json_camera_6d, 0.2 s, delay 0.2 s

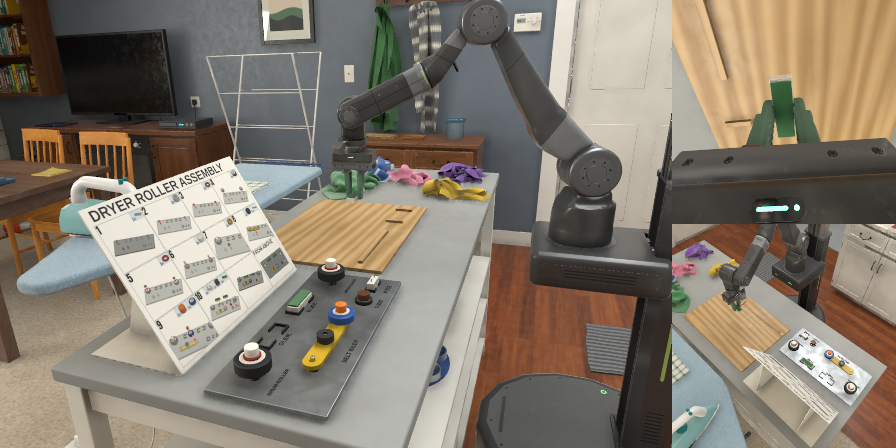R 52 -82 1380, 3 94 33, -93 -9 37, 21. Base. Camera 484, -4 -94 -33
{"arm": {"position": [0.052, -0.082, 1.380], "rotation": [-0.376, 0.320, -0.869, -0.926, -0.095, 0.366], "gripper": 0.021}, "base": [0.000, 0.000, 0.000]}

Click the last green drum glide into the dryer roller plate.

{"arm": {"position": [0.084, -0.076, 1.362], "rotation": [-0.344, 0.315, -0.884, -0.938, -0.080, 0.337], "gripper": 0.000}, "base": [0.000, 0.000, 0.000]}
